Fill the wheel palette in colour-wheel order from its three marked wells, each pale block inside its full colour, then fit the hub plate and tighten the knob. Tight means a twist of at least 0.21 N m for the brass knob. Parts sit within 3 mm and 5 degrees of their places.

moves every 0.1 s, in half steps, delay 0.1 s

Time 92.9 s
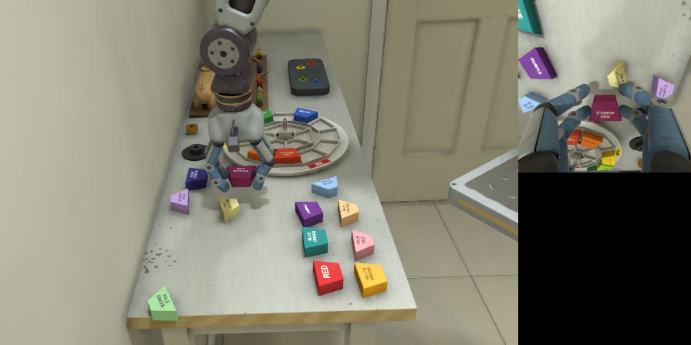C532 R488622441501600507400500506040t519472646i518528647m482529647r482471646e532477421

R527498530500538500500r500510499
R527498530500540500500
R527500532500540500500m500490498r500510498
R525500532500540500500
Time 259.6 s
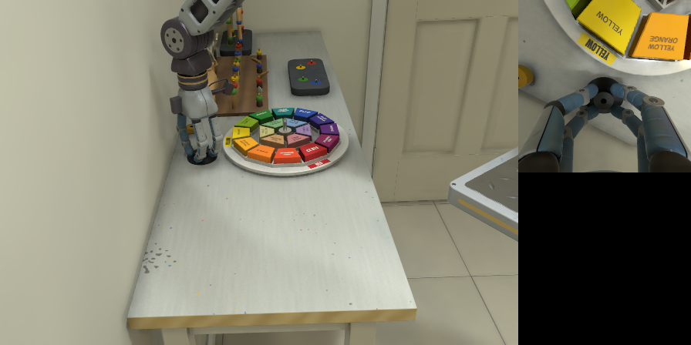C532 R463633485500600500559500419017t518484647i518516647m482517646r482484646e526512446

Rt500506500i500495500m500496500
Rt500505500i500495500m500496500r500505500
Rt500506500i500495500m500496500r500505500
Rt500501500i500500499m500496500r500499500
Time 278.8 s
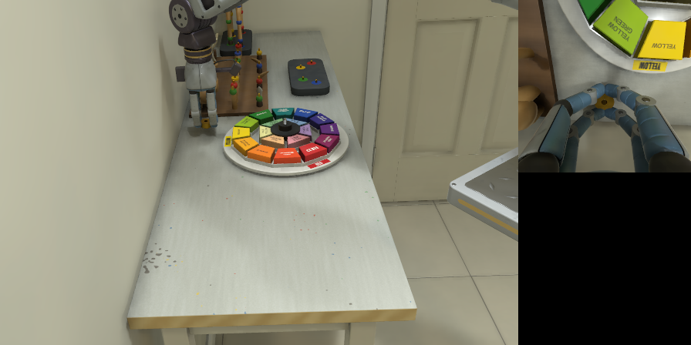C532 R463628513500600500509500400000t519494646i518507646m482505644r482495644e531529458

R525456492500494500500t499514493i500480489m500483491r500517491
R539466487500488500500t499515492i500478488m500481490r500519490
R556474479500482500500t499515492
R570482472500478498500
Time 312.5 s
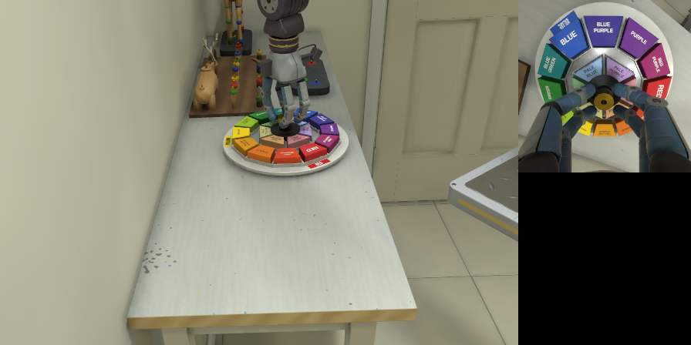C532 R508621497500600500554500416024t519480647i518520646m482521647r482480647e549483456

hold
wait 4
R500502500
hold
hold
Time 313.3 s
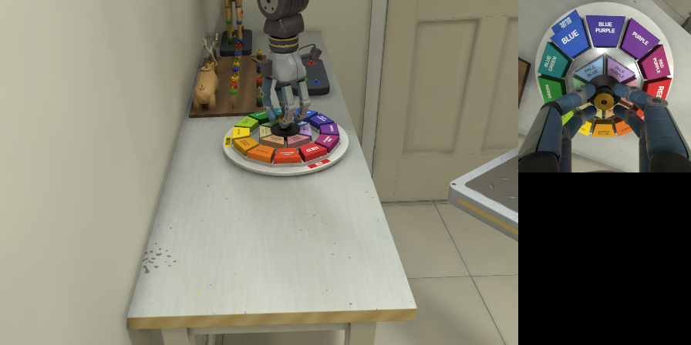C532 R508621497500600500554500416024t519480647i518520646m482521647r482480647e549484456

hold
Rt500504500i500497500m500496500r500503500
Rt500505500i500496500m500495500r500505500
Rt500505500i500496500m500495500r500505500
Rt500505500i500496500m500495500r500505500
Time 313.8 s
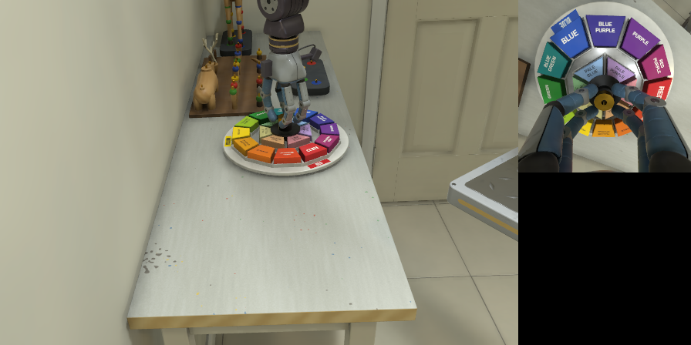C532 R508621497500600500554500416017t519484647i518517646m482516647r482484647e549484456

Rt500505500i500496500m500495500r500505500
Rt500505500i500496500m500495500r500505500
Rt500505500i500495500m500495500r500505500
Rt500500499i500495500m500495500r500505500
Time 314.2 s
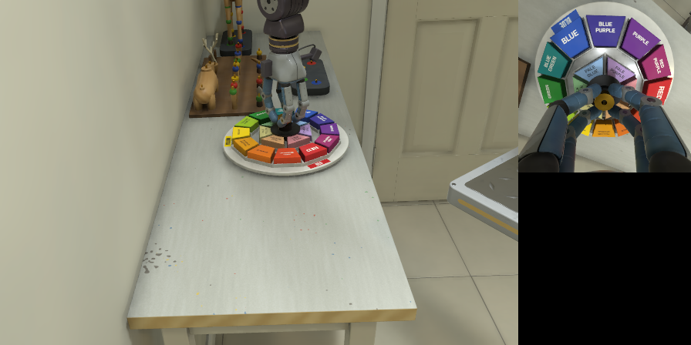C532 R508621497500600500554500416007t519489647i518512646m482511647r482489647e549484456

Rt500499499i500495500m500499500r500501500
R500500500t500502499i500499500m500498499r500502499
Rt500507498i500496498m500494497r500507497
Rt500510497i500491496m500489495r500512495
R500500500500512500500t500508497
R500500500500532500500r500510496
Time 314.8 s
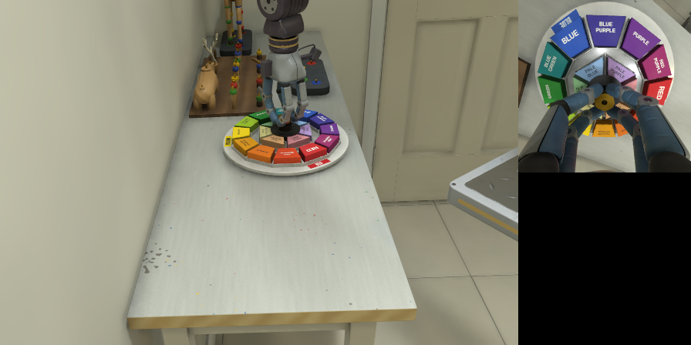C532 R508621497500600500552500415001t519492646i518509646m482509646r482491646e549484456

R500498500500560500500
R502498500500586500500t499505498i500492496m500490496r500510496
R502498500500602500500i500492496m500491496r500509496
R502498500500606500500t499506498i500492496m500490496r500510495
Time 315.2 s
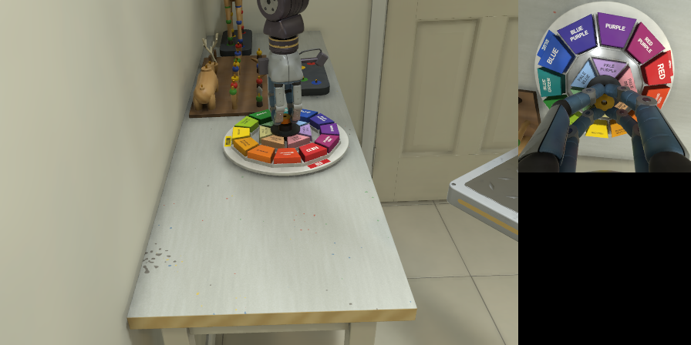C532 R508621497500600500499500400000t519494645i518507645m482507645r482493646e549484456

R500498500500608500500t499506497i500491495m500489495r500511494
R500498500500608500500
R502498500500608500500r500511495
R502496500500608500500
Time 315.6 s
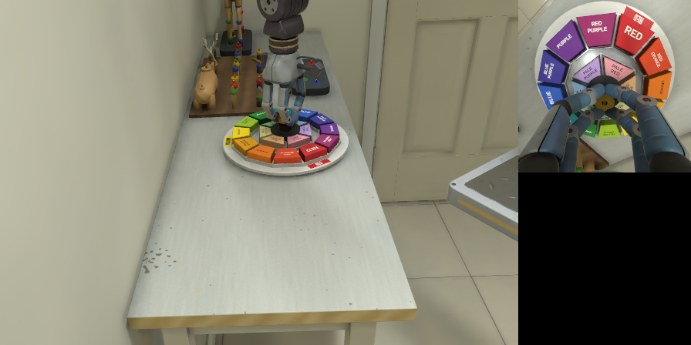C532 R508621497500600501429500429000t519494645i518507645m482507645r482494645e549484456

R502496500498608500500
R502498500498608500500
R500498500500610500500
R500496500500610500500
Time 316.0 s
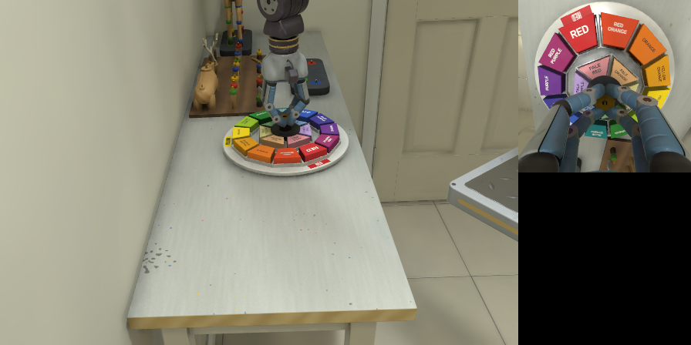C532 R508621497500600500400500499000t519494645i518507645m482507645r482494646e549484456

R500496500500608500500
R500498500500608500500
R500498500500608500500
R500498500500608500500
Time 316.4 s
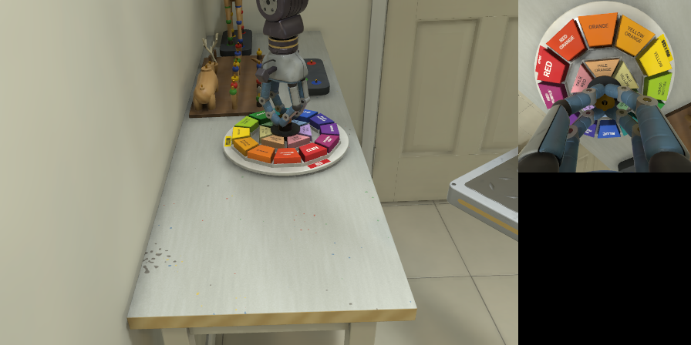C532 R508621497500600500428500570000t519494645i518507645m482507645r482494646e549484456

R502498500500608500500
R502498500500608502500
R502498500500608502500
R500498500500610500500
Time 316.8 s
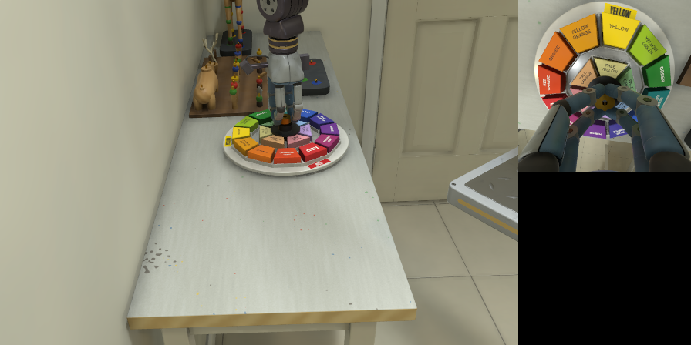C532 R508621497500600500497500600000t519494645i518507645m482507645r482494646e549484456

R500498500500610500500
R500498500500608500500
R502498500500608500500
R502498500500608500500
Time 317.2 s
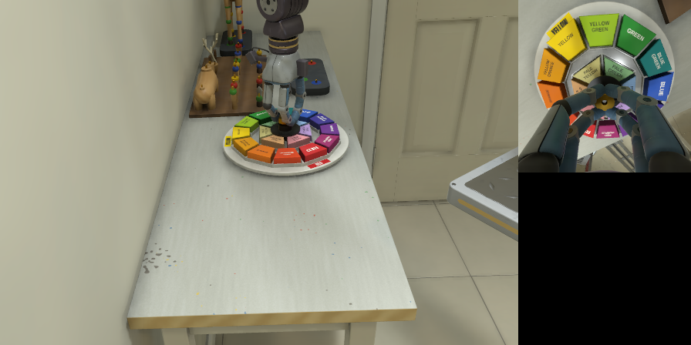C532 R508621497500600500568500573000t519494645i518507645m482506645r482494646e549484456

R500498500500608500500
R500498500500608500500
R500498500500608500500
R500498500500608500500
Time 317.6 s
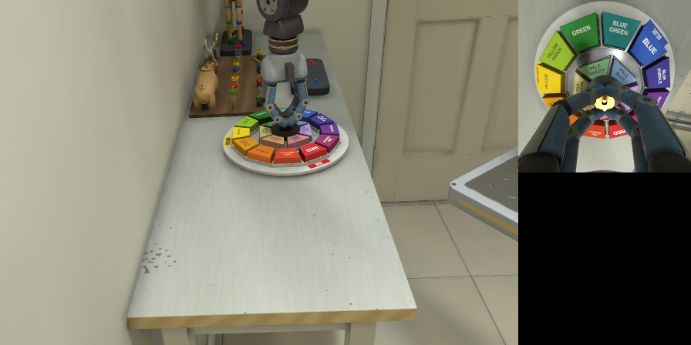C532 R508621497500600500600500504000t519494645i518507645m482506645r482494646e549484456

R500498500500598500500
R500498500500576500500
R502498500500548500500
R502498500500522500500t500505498i500492497m500491496r500509496
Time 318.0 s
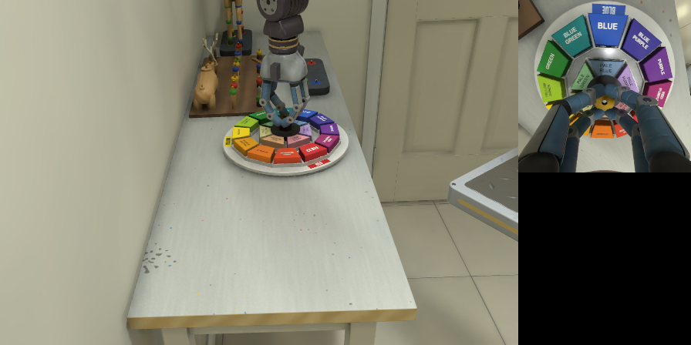C532 R508621497500600500587500451000t519494645i518507645m482506645r482494646e549484456

Rt500504499i500494498m500493497r500507497
Rt499505498i500492497m500491496r500509496
R500498500t499506497i500491496m500490496r500510495
Rt499504498i500493497m500492497r500508496
Rt499497500i500501499m500501499r500500499
Rt499489501i500510501m500510501r500490501
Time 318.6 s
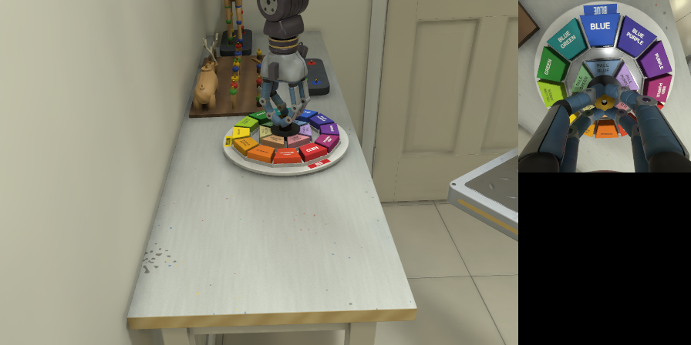C532 R508621497500600500586500449000t519493645i518507645m482507646r482493646e549484456

Rt500487501i500513501m500513501r500487501
Rt500487502i500513502m500514502r500487501
Rt500493501i500507501m500509501
Rt500499500i500502500m500503500r500498500
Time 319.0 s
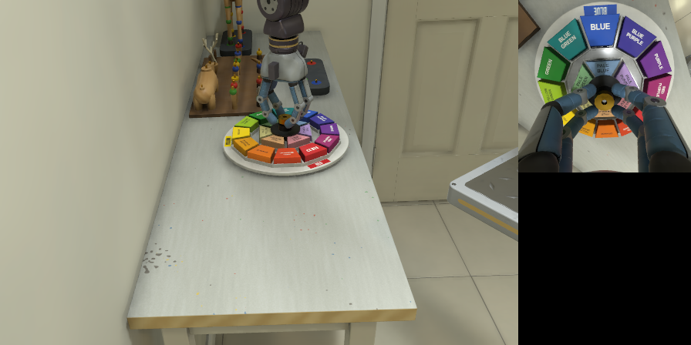C532 R508621497500600500586500449026t519479647i518520647m482520647r482480647e549484456

hold
Rm500499500
hold
R500500500500490500500
R500500500500468500500
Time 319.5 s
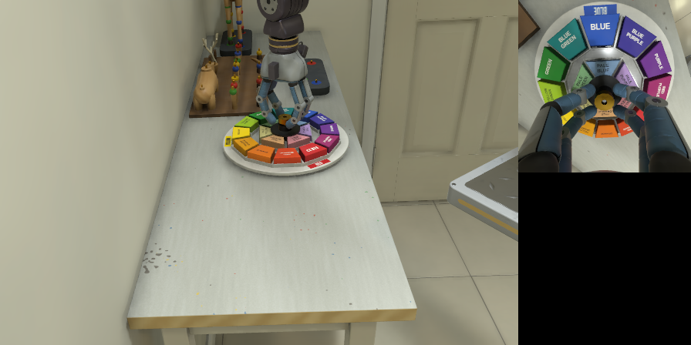C532 R508621497500600500587500451024t519480647i518520646m482520647r482480647e549484456

R500500500500440500500
R500500500500414500500
R502500500502398500500
R502500502502394500500
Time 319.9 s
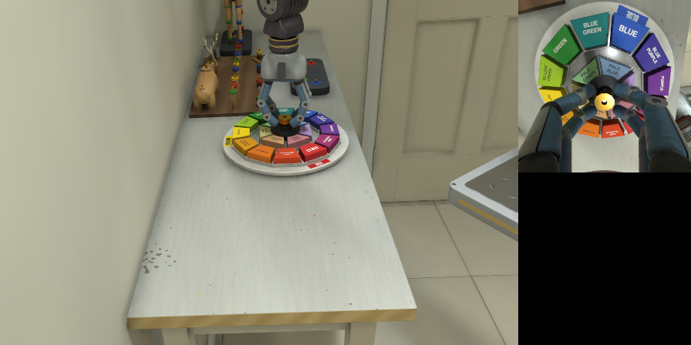C532 R508621497500600500600500504024t519480647i518520646m482520647r482480647e549484456

R500500500500392500500
R500500500500392500500
R500500500500392500500
R500500500500392500500
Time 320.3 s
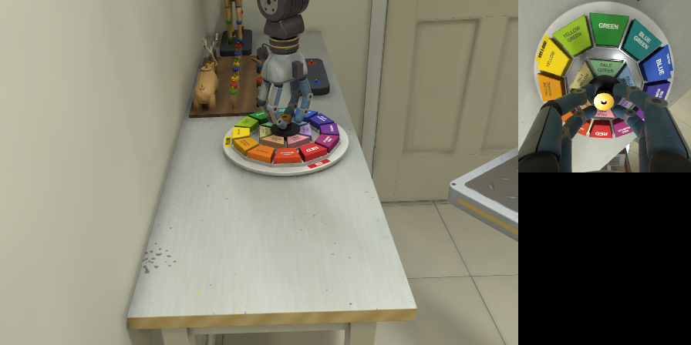C532 R509621497500600500568500573024t519480647i518520646m482520647r482480647e549484456

R498500500500392500500
R500500500500392500500
R500500502500392500500
R500500502500392500500
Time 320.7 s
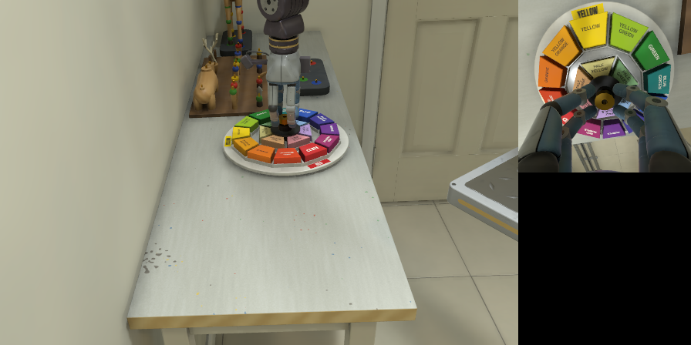C532 R508621497500600500497500600024t519480647i518520646m482520647r482480647e549484456

R500500500500392500500
R500500500500392500500
R500500500500392500500
R500500500500392500500
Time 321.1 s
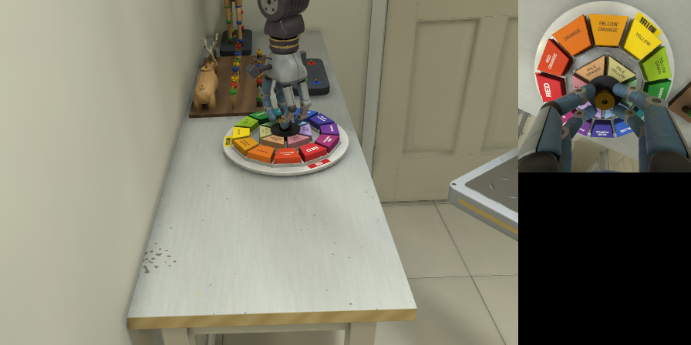C532 R508621497500600500428500569024t519480647i518520646m482520647r482480647e549484456

R500500500500392500500
R500500500500392500500
R500500500500392500500
R500500500500392500500
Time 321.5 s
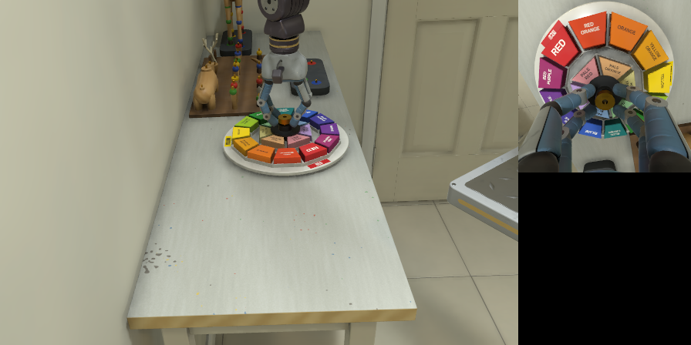C532 R508621497500600500400500499024t519480647i518520646m482520647r482480647e549484456

R500500500502392500500
R500500498502392500500
R500500498500392498500
R498500500500392498500
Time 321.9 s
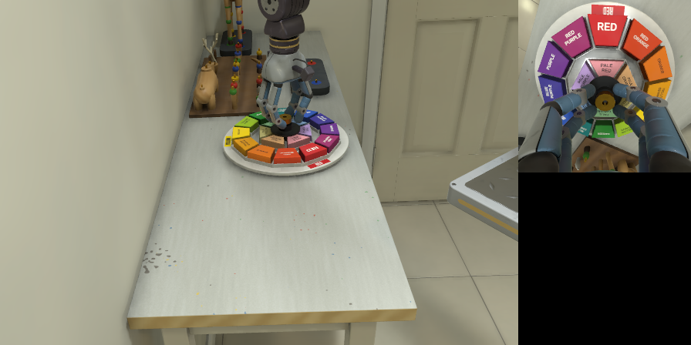C532 R508621497500600500429500429024t519480647i518520646m482520647r482480647e549484456

R498500500500392500500
R500500500500392500500
R502500500500392500500
R502500500500392500500
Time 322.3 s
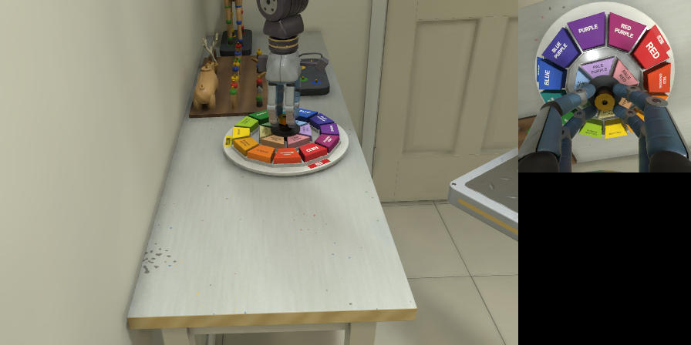C532 R508621497500600500499500400024t519480647i518520646m482520647r482480647e549484456

R500498500500404500500
R500498500500424500500
R500500500500450500500
hold
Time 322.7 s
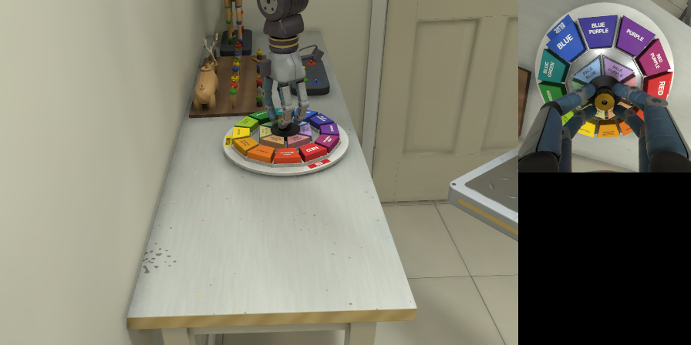C532 R508621497500600500552500415024t519480647i518520646m482520647r482480647e549484456

R500500500500494500500
hold
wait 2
Rt500504500i500497500m500496500r500504500
Rt500505500i500495500m500494500r500505500
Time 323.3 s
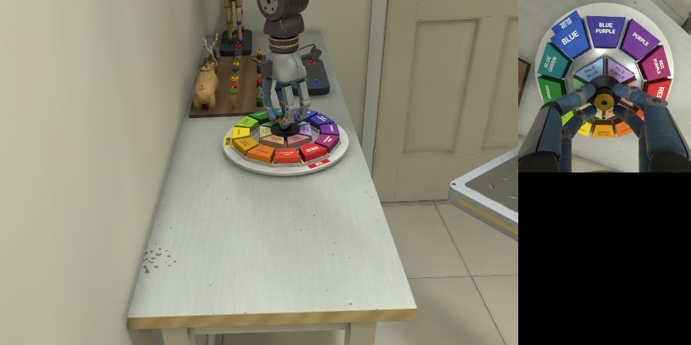C532 R508621497500600500555500416024t519480647i518520646m482520647r482480647e549484456

Rt500505500r500505500
Rt500505500i500495500m500494500r500505500
Rt500505500i500495500m500494500r500505500
Rt500505500i500495500m500494500r500505500
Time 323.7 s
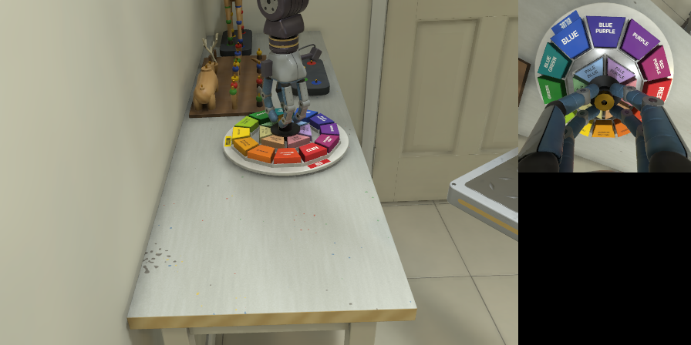C532 R508621497500600500555500416012t519487647i518515647m482513647r482486647e549484456

Rt500505500i500495500m500494500r500506500
Rt500505500i500495500m500499499r500501499
Rt500500499i500495500r500500499
Rt500504498i500495498m500492497r500507497
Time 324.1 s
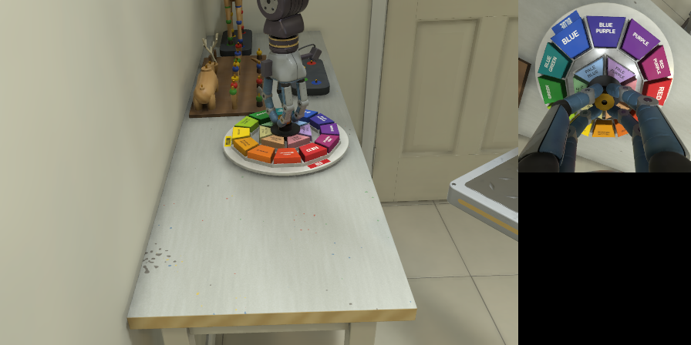C532 R508621497500600500555500416003t519490647i518509647m482511647r482487647e549484456

Rt500507496i500491495m500487495r500513495
hold
R500500500500512500500
R500500500500532500500
R500498500500560500500r500511496
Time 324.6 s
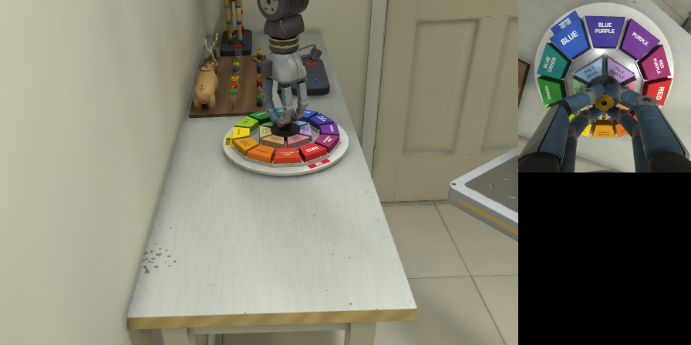C532 R509621497500600500550500413000t519494645i518507645m482509647r482489647e549484456

R498498500500586500500
R498498500500602500500
R500500502500608500500i500493497m500488495r500512495
R500500502500608500500t499505498i500491496m500487494r500513495
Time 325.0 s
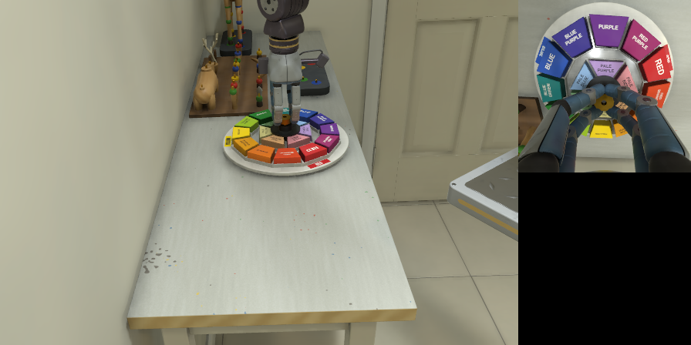C532 R508621497500600500489500401000t519494645i518507645m482509647r482489647e549484456

R500500502500608500500t499506498i500490496m500485494r500514494
R500500502500608500500i500490495r500514494
R500500502500608500500r500514494
R500500502500608500500m500485493
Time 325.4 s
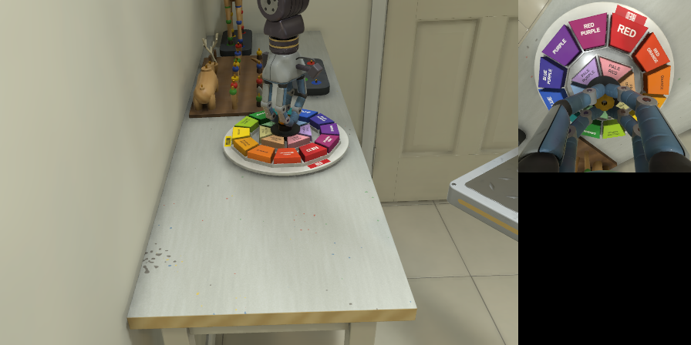C532 R508621497500600500423500436000t519495645i518507646m482509647r482490646e549484456

R500500502500608500500
R500500502500608500500
R500500502500608500500
R500500502498610500500
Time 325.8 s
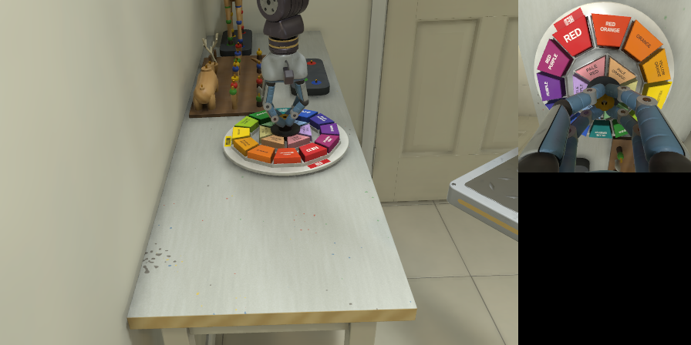C532 R508621497500600500400500509000t519495645i518507645m482509647r482490646e549484456

R500500502498610500500
R502500502500608500500
R502500502500608500500
R502500500500608500500
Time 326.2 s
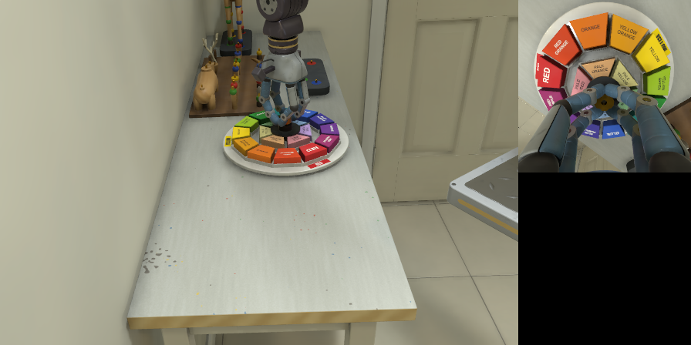C532 R508621497500600500435500576000t519494645i518507645m482509647r482491646e549484456

R502500500500608500500
R502498500500608500500
R502498500500608500500t500503498i500495498m500492497r500507497
R502498500500610500500t500505498i500493497m500490496r500508496
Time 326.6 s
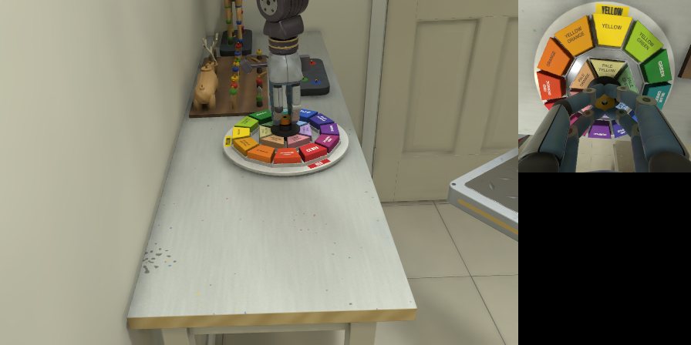C532 R508621497500600500507500600000t519494645i518504644m482506646r482495645e549484456

R502498500500610500500t500506497i500494497m500489495r500508496
R502498500500610500500t499508497i500494497m500487494r500509496
R502498500500608500500i500496498r500507497
R502498500500610500500i500497498r500506497
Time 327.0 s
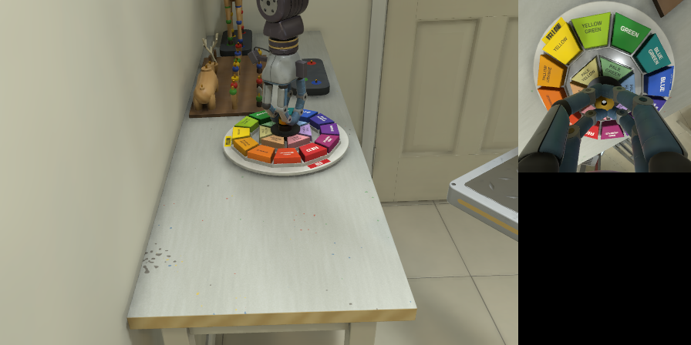C532 R508622497500600500575500566000t519492646i518499643m482508646r482499644e549484456

R500498500500610500500
R500498500500612500500
R500498500500612502500
R500496500500602502500i500497498m500484493r500505497
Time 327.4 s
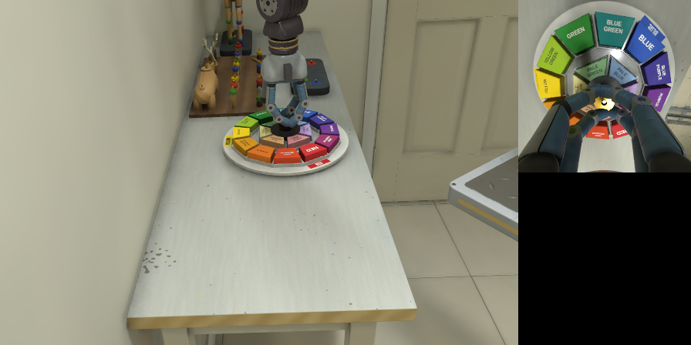C532 R508622497500600500600500497000t519492647i518499642m482509647r482501643e549484456

R502496500500584500500
R502496500500558500500
R500496500500532500500t500511495
hold
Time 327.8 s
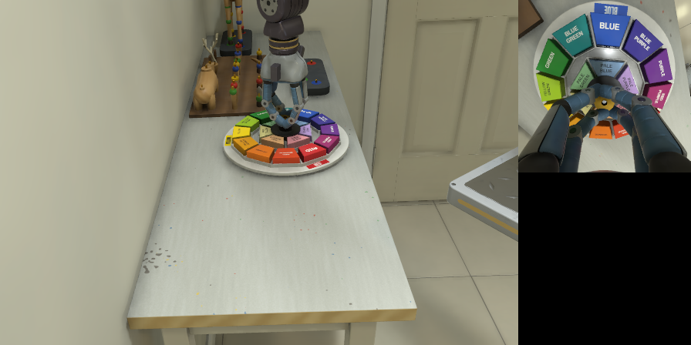C532 R509622497500600500589500454000t519491647i518498642m482509647r482501644e549484456

hold
hold
hold
R500494500
hold
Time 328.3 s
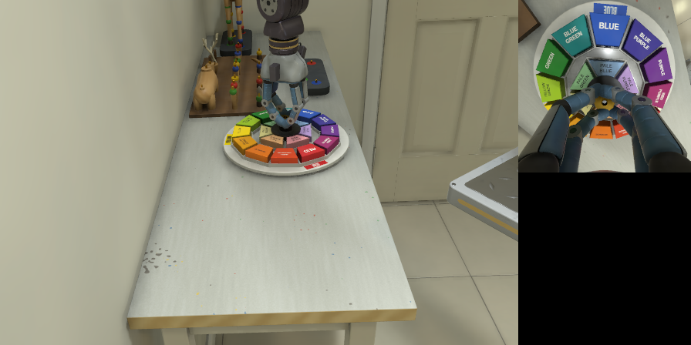C532 R508622497500600500588500453000t519492647i518498642m482509647r482501643e549484456

R500492500
hold
hold
hold
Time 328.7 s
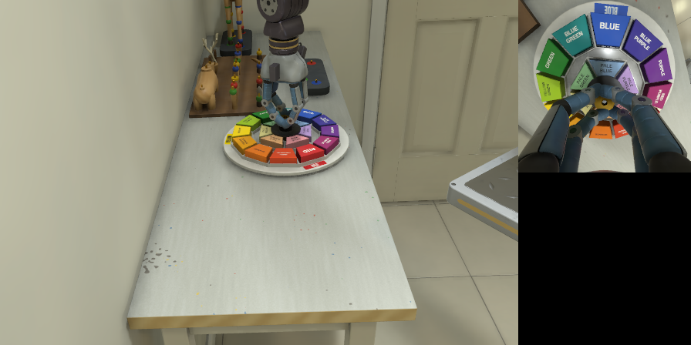C532 R508622497500600500588500452000t519492647i518499643m482509647r482501644e549484456

hold
Rt499509496i500499499m500486494r500502498
Rt499501498i500508502m500496497r500493501
Rt499492500i500518504m500507500r500483503
Rt499489500i500521504m500511500r500479503
Rt500490501i500525505m500512501r500476504
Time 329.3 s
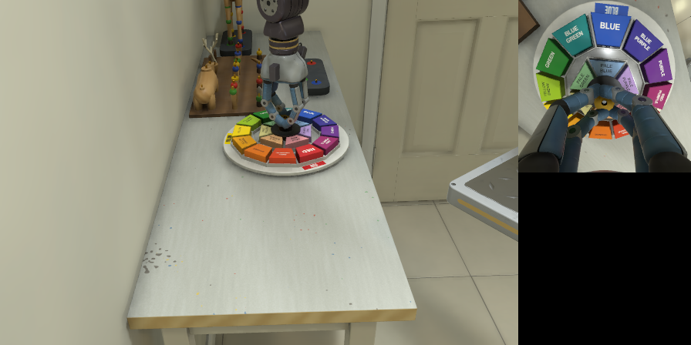C532 R508622497500600500587500451000t519487646i518499641m482512646r482500642e549484456

Ri500530506m500507500r500472505
Ri500534507r500469506
Ri500537508r500465507
Ri500539508m500499500r500462507
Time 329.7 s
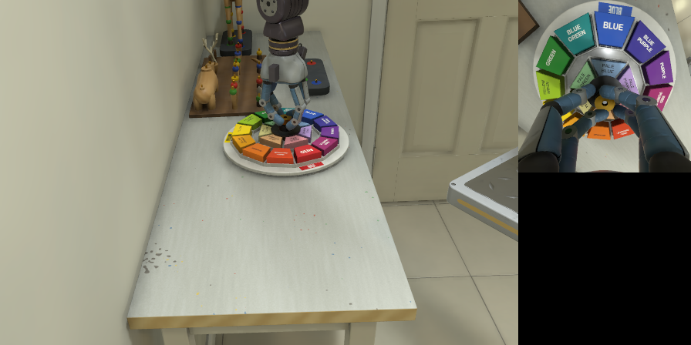C532 R508622497500600500587500451007t519480647i518502640m482521647r482497640e549484456

Ri500542507r500460507
Ri500545507r500457507
Ri500538505r500470505
R502502498500492500500i500493500r500508500
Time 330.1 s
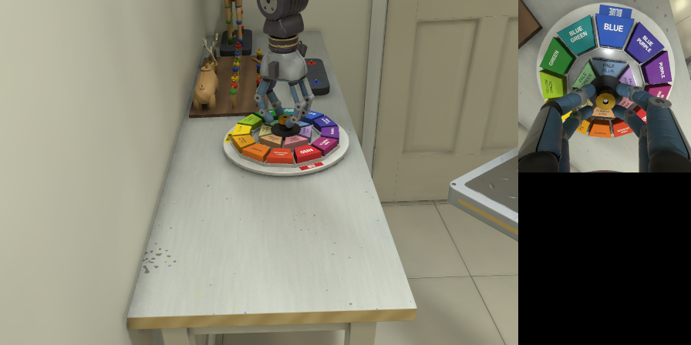C532 R508620497500600500586500450045t519480647i518540648m482520647r482460648e549483456

R500502498500470500500i500479499r500520499
R500502500500442500500i500478498r500519498
R500502500500416500500r500511499
R502500500500398500500i500494499r500505499
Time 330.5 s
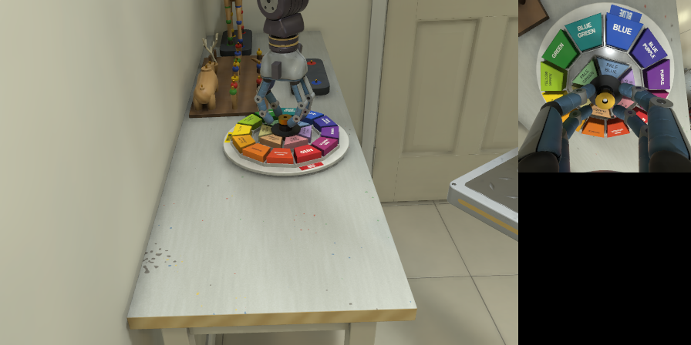C532 R508621497500600500597500476028t519480647i518524647m482520647r482477647e549483456

R502500500500392500500
R500500502500392500500
R500500502500392500500
R500500500500392500500
